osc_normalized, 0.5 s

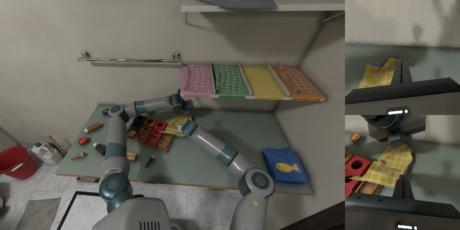R 576 370 52, 41 48 -78, 72 -70 -5, 2. L 708 483 48, 60 13 -79, 65 -65 39, 2. Base. Camera 107 -87 834, 44 56 -71, 77 -63 -3

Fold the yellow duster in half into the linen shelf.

[0.013, -0.016, -0.084, -0.031, -0.045, 0.000, 0.98, 0.033, -0.033, -0.071, 0.186, 0.172, 0.011, 0.99, 0.000, 0.000, 0.000]
